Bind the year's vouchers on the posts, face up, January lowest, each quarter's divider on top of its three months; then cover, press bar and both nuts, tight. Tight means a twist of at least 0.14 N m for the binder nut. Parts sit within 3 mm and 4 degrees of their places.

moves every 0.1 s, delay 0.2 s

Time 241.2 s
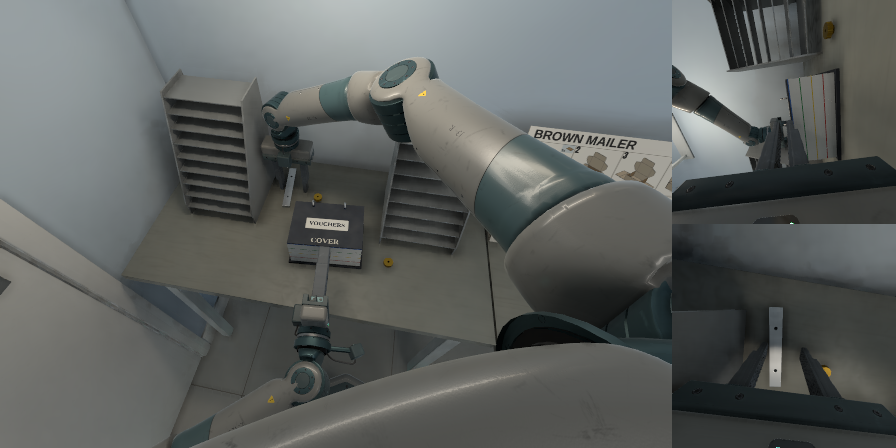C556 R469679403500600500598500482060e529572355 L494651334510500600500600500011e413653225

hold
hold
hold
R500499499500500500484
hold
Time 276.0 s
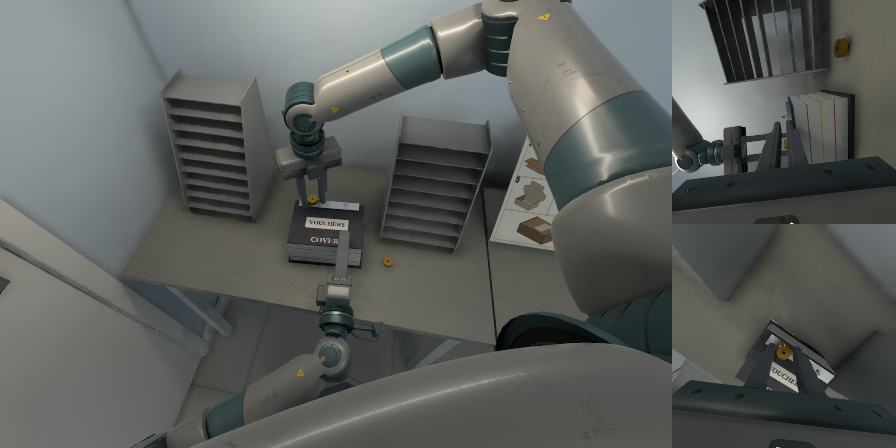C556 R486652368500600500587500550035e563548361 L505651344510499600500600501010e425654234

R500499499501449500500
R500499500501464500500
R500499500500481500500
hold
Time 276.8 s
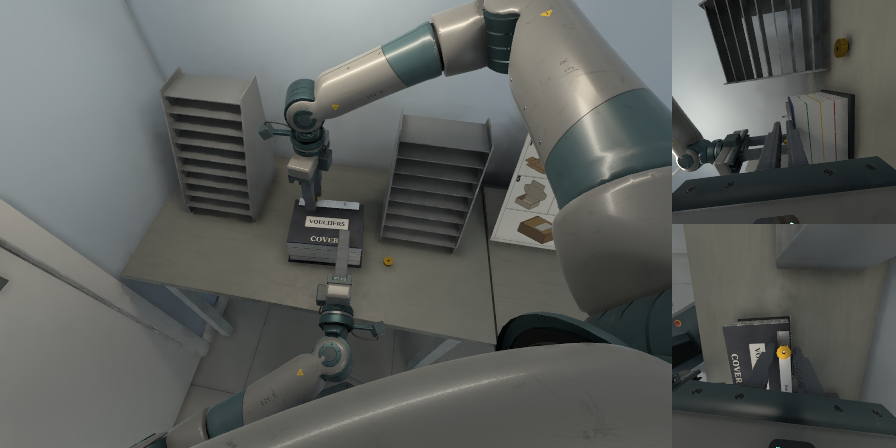C556 R486651368499600500530501595035e563547361 L505650344510499600500600501010e425654234

R500499499501500500495
hold
R500500499500500500495
hold
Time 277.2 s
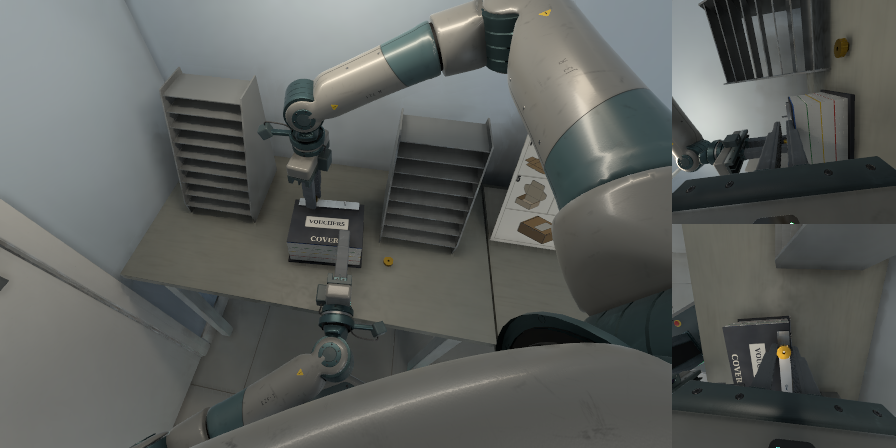C556 R486651368500600500531500595024e562547361 L505650344510499600500600501010e425654234

hold
hold
R500500499500508500495
R500501499500517500500
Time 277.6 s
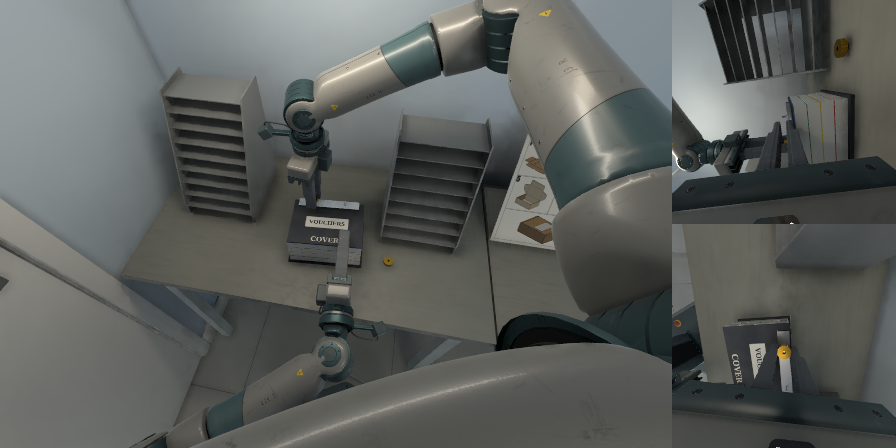C556 R486651368500600500531500595023e562547361 L505650344510499600500600501010e425654234

R500501499500532500500
R500501499500544500500
R499501499500552500500e498501500
R499501499500555500500
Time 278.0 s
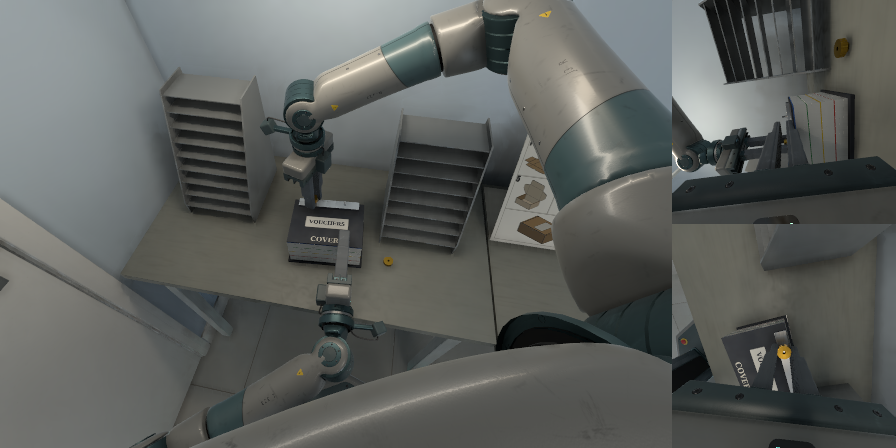C556 R486651368500600500553500585023e562547361 L505650344510499600500600501010e425654234

R499501499500556500500
R499501500500557500500
R500501500500557500500
R500501500500556500500e499501500
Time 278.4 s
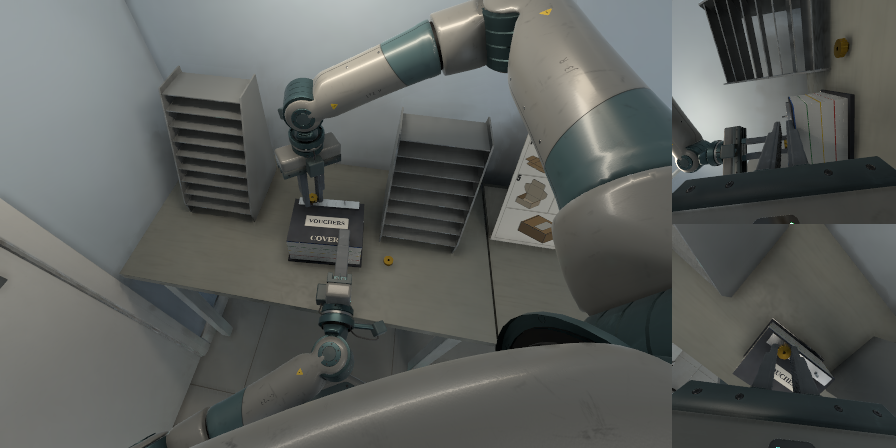C556 R486650368500600500594500534023e562547361 L505650344510499600500600501010e425654235

R500501500500556500500 Le500496499
R500501500500556500500
R500501500500557500500
R500501501500557500500
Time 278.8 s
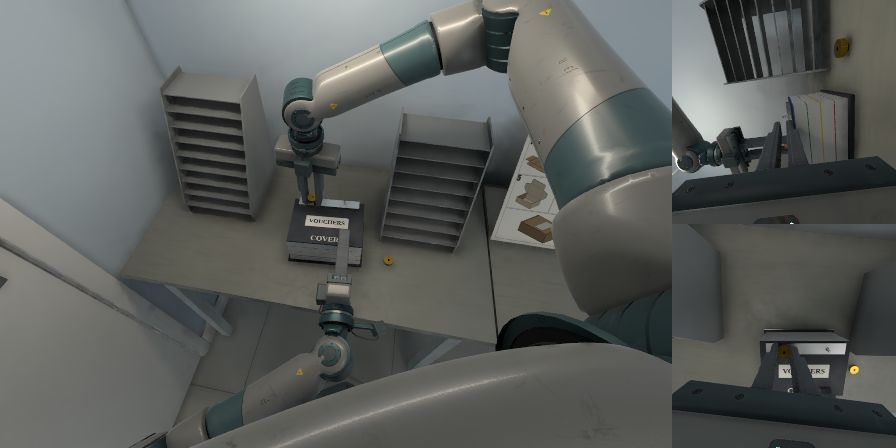C556 R485651368500600500591500459023e562547361 L505650344510499600500600501010e425654234

R500501501500556500500
R501501500500556500500
R501501500500556500500
R501501500500557500500e499502500
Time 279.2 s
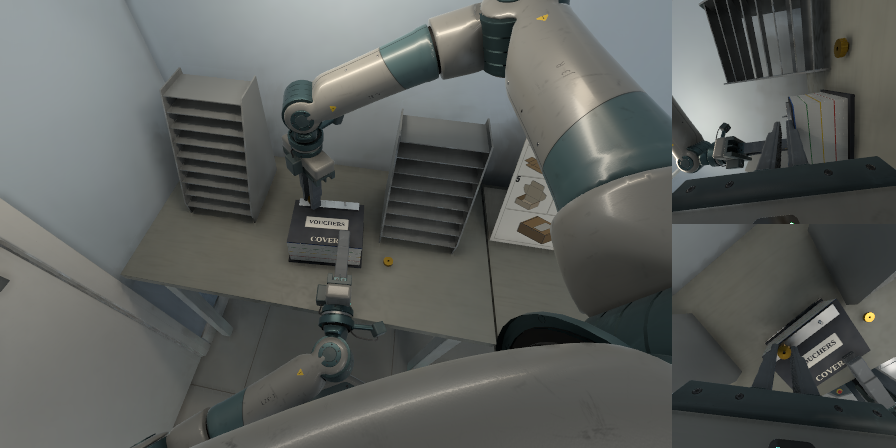C556 R485651368500600500553500415023e562548361 L505651344510499600500600501010e425654234

R501501500500557500500
R501501500500556500500
R502501500500556500500
R502501500500556500500e500502500
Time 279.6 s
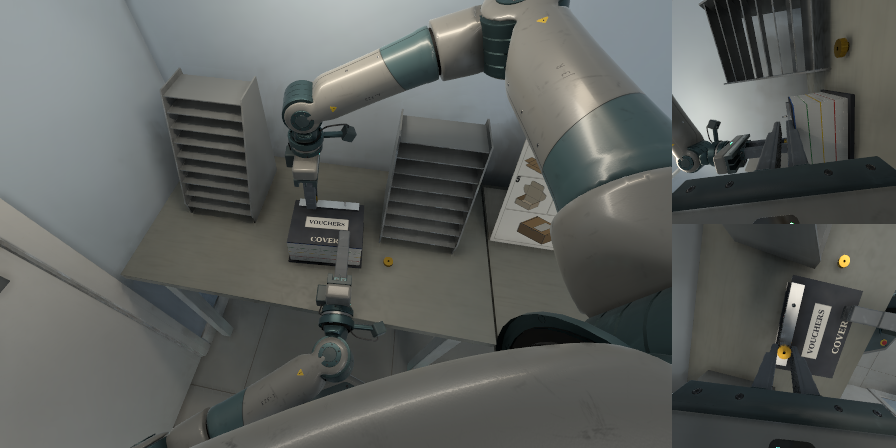C556 R485651368499600500487500401023e562549361 L505651344510499600500600501010e425655234

R502501500500556500500
R502501499500556499500
R502501499500557499500
R502501499500557500500e500502500
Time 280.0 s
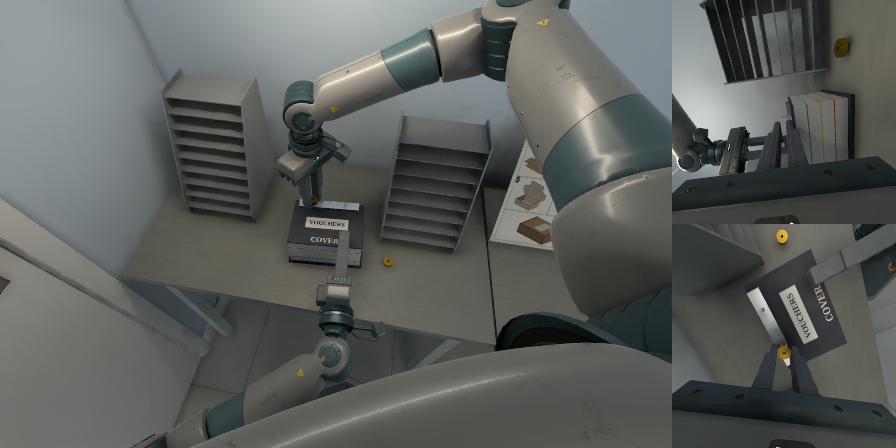C556 R485652369499600500428500431023e563550361 L505651344510499600500600501010e425655234

R502501499500556500500
R502500499500556500500
R502500499499556500500
R502500498499556500500e500502500
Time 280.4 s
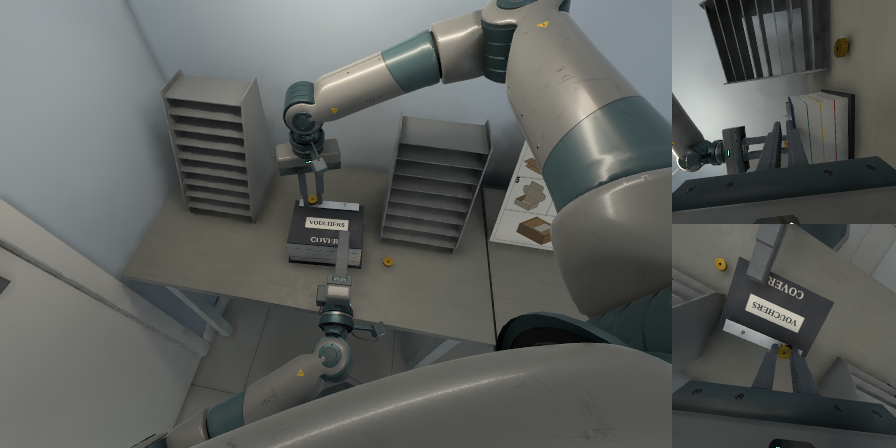C556 R485652369500600501400500492023e563551361 L505651344510499600500600501010e425655234

R501500498500556500500
R501500498500556500500
R501500498500556500500
R501500498500553500500e499503500
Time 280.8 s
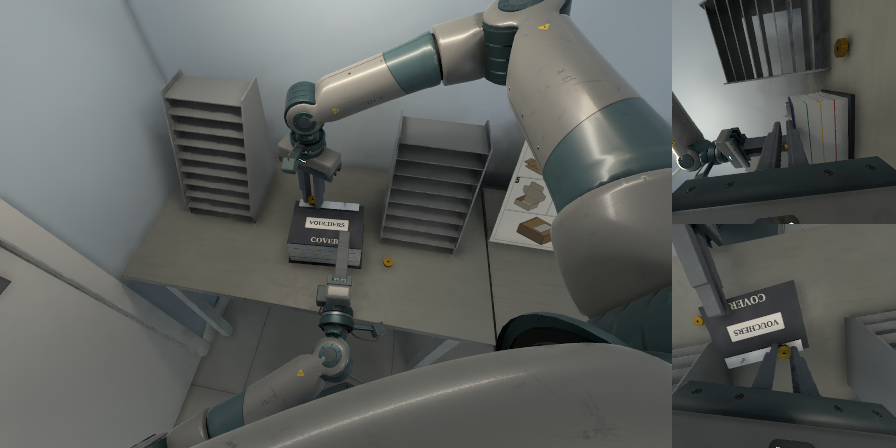C556 R486652369500600500423499563023e564552361 L505651344510499600500600501010e425654234

R500500498500537500500 Le499504501
R500500499500519500500
R500500499
hold
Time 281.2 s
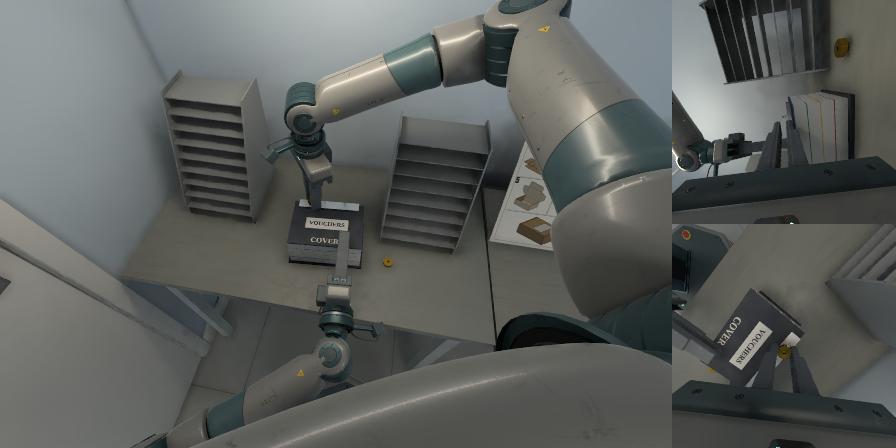C556 R486652369500600501460499592023e564552361 L505651344510499600500600501010e425654234

hold
R500500499500500500514
R500500499500500500512
hold
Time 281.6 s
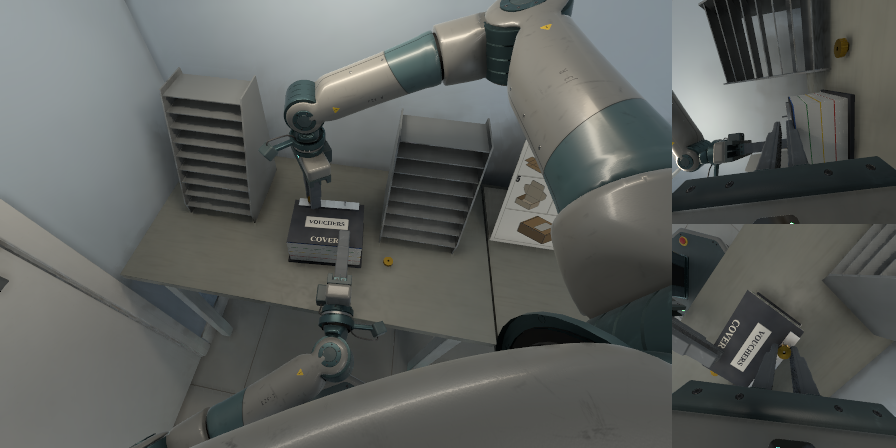C556 R486651369500600500463500593023e564551361 L505650344510499600500600501010e425654234

hold
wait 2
R500498499500492500500
R500498499500482500500
R499498499500466500500e497496500
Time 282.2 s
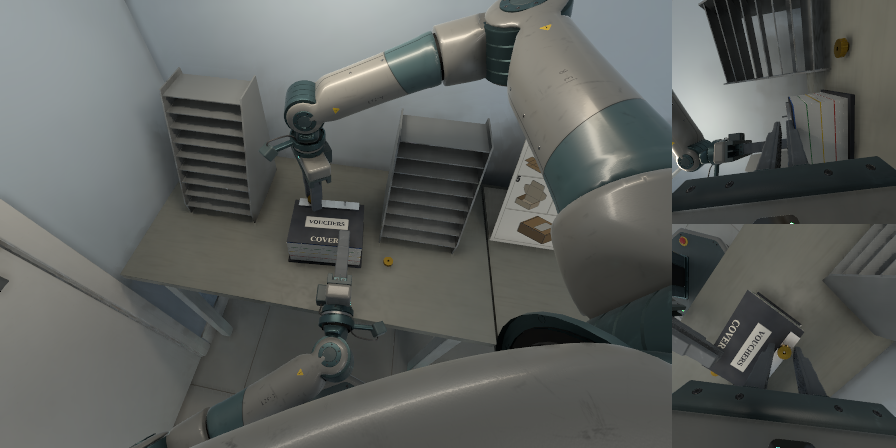C556 R486651368500600500462500593035e564552361 L505650344510499600500600501010e425654234

R499499500500452500500 Le500499500
R499499500500443500500
R499500499500440500500e497499500
R499498499500439500500 Le499502500
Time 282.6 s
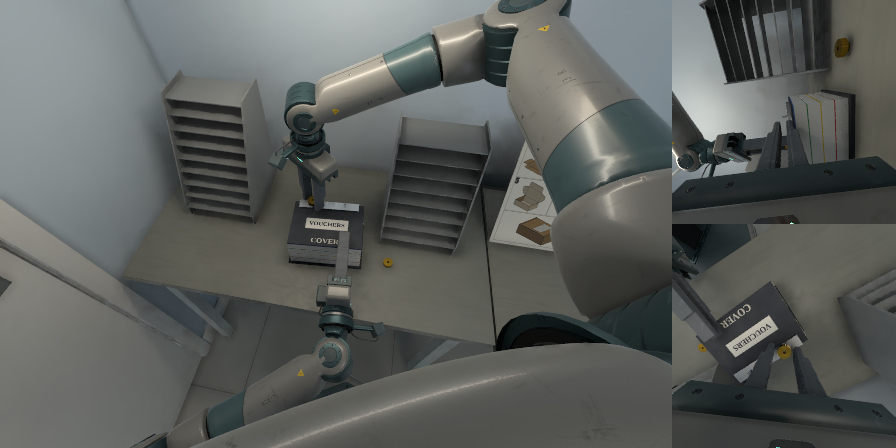C556 R486652369500600500421500561035e564552361 L505651344510499600500600501009e425654234

R499499499501438500500e496496500
R499501499500438500500 Le499506500
R498498500501438500500
R499500499500439500500e497499500
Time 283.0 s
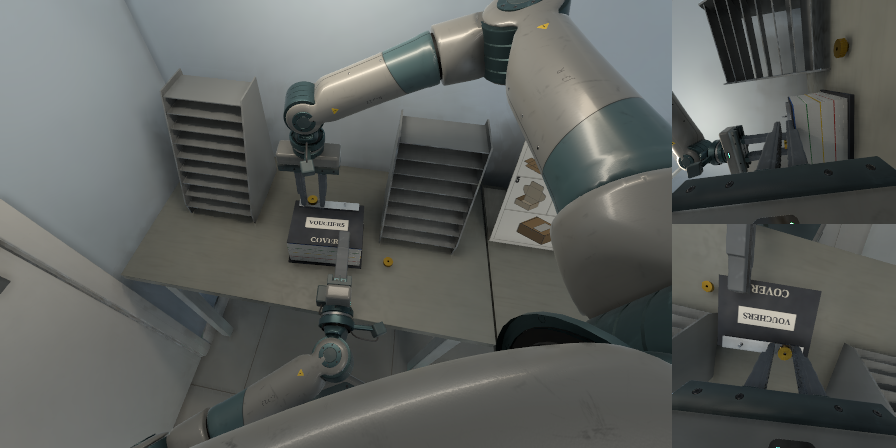C556 R486652368500600500400500500035e564551361 L505651344510499600500600501010e425655234

R499499499500439500500
R500499499500439500500
R500500498500439500500
R500499499500439500500
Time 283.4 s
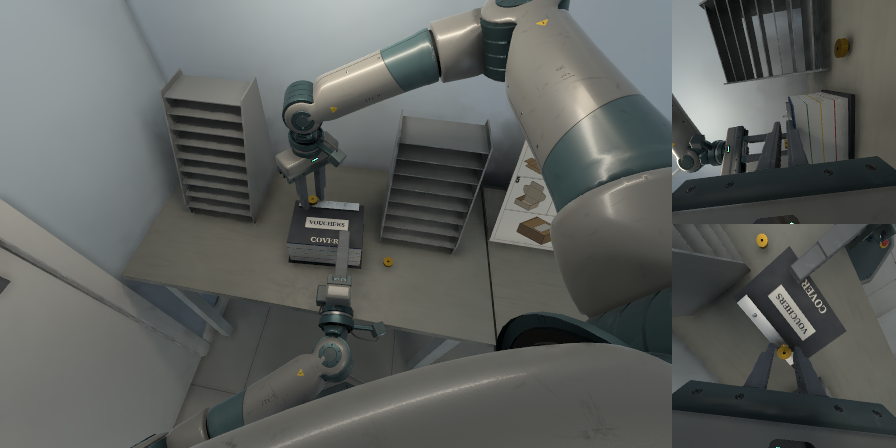C556 R485652369500600500427500432035e563550361 L505651344510499600500600501010e425655234

R500499499500439500500e497498500
R500499499500438500500 Le499503501
R500499498500438500500
R500500498500439500500e498499500
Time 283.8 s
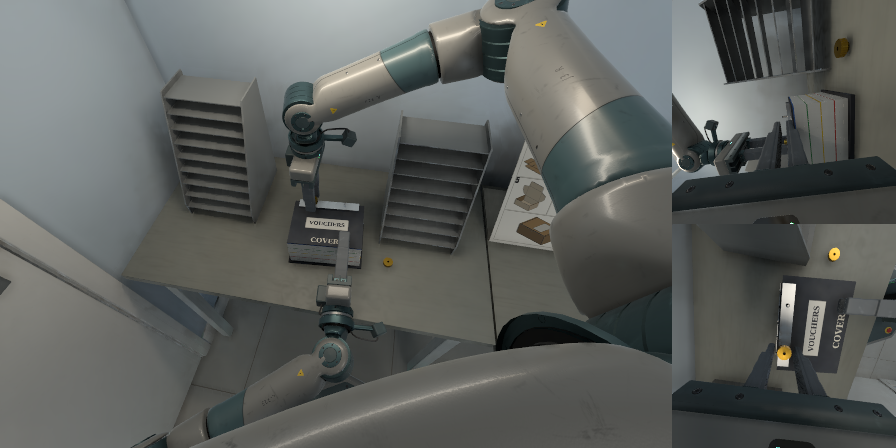C556 R485652368500600500502500400035e562550361 L505652344510499600500600501010e425654234

R500498498500439500500
R500499498500439500500
R500499498500439500500
R501499499500439500500e499499500
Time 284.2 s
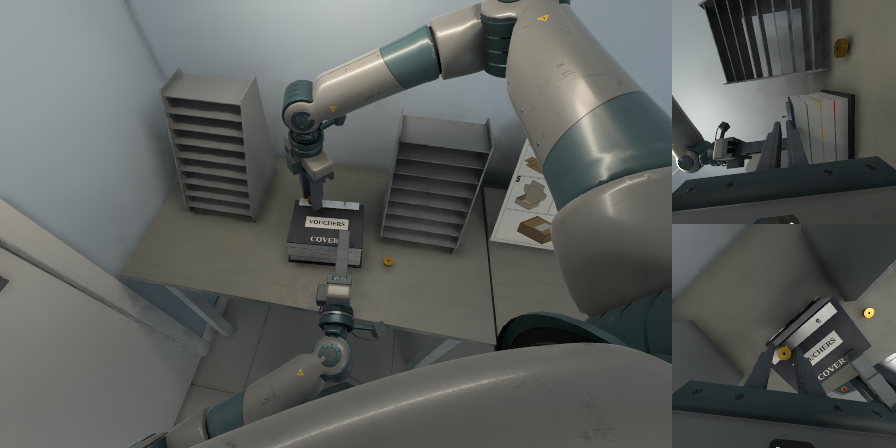C556 R485651368500600500562500422035e562548361 L505651344510499600500600501010e425654234

R501499499500442500500
R500499500500459500500
hold
hold
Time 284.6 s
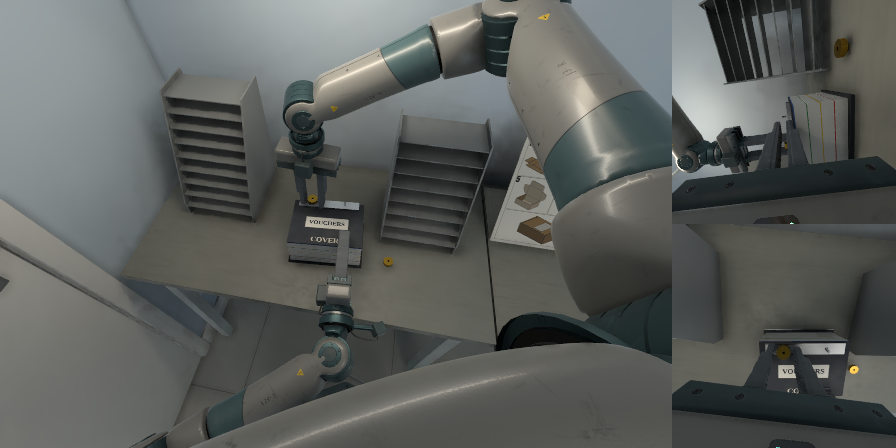C556 R486651368500600500598500482035e562548361 L505651344510499600500600501010e425654234

R500499499
hold
hold
R500499499501480500500
R500499499501461500500
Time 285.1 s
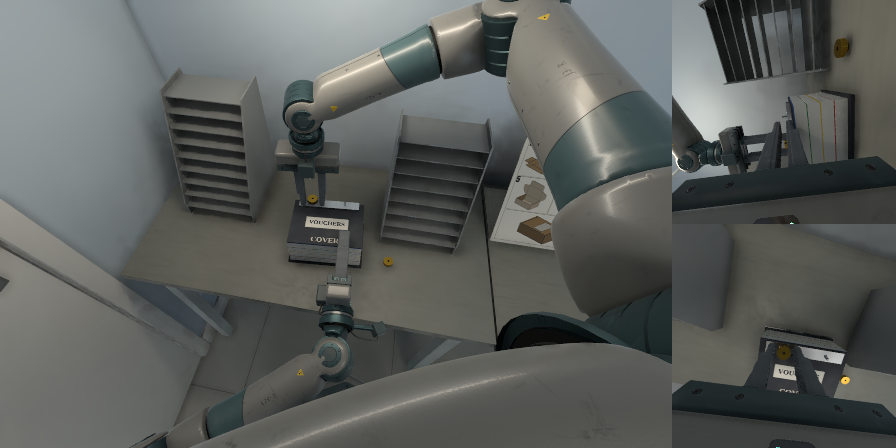C556 R486651368500600500600500493035e562548361 L505651344510499600500600501010e425654234

R501499499500447500500e499498500
R501500500500444500500
R501500500500443500500
R500500500500443500500
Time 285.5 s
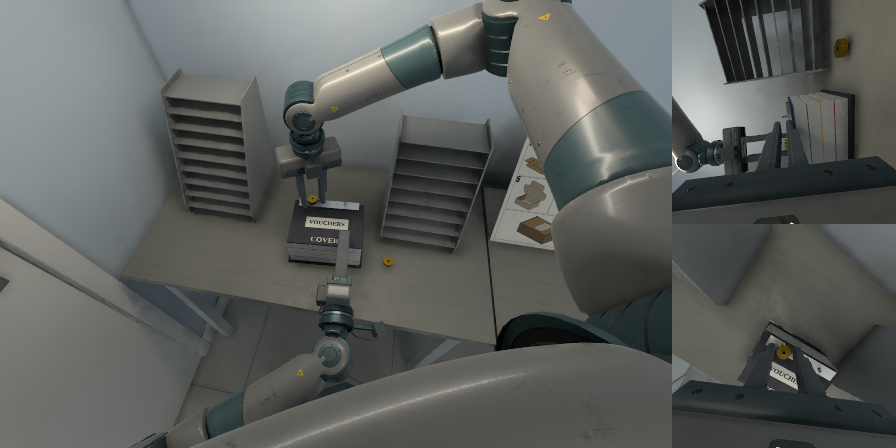C556 R486651368500600500593500537035e563548361 L505651344510499600500600501010e425655234

R500499500500443500500
R500499500500446500500e497498500
R500499499501462500500
hold
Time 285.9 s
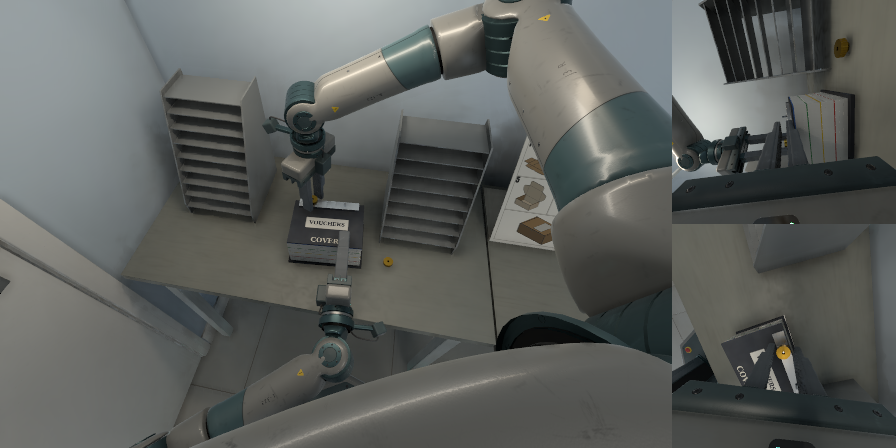C556 R486652368500600499540501592035e563548361 L505651344510499600500600501010e425654234

hold
R500499499500499499495
hold
R500499500500500500495
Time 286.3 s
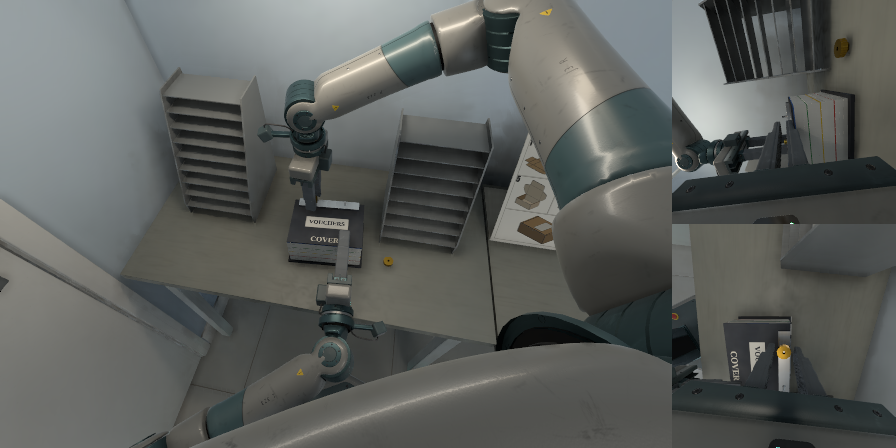C556 R486651368500600500524500597034e562547361 L505650344510499600500600501010e425654234

hold
R500500500500500500495
hold
R500500500500504500495
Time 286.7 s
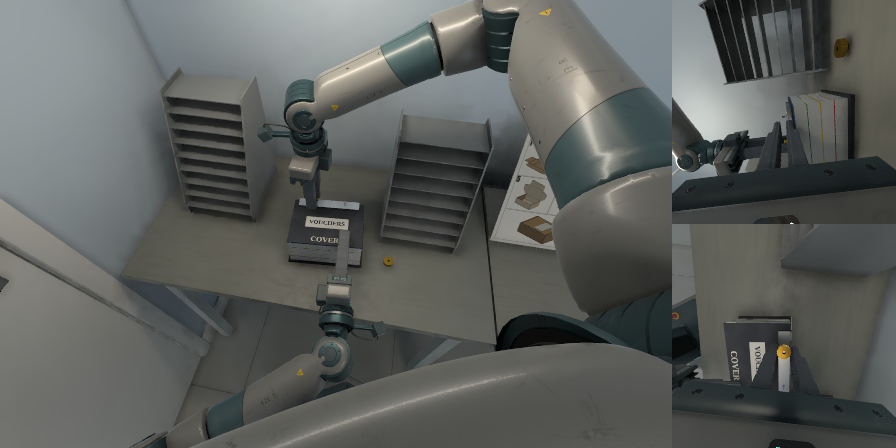C556 R486651368500600500524500597024e562547361 L505650344510499600500600501010e425654234

R500500499500523500500
R500500499500545500500
R500500499500560500500
R500500499500566500505e499501500
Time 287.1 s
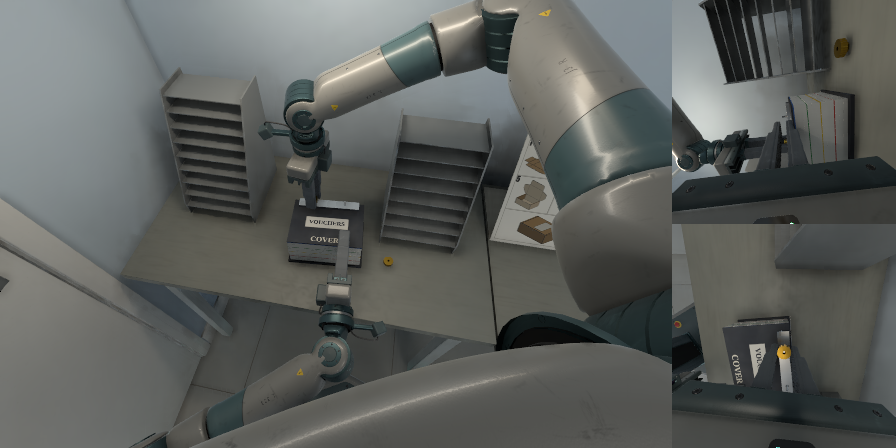C556 R486651368500600500546500589023e562547361 L505650344510499600500600501010e425654234

R500500499500567500500
R500500499500567500500
R500500500500568500500
R500500500500568500500
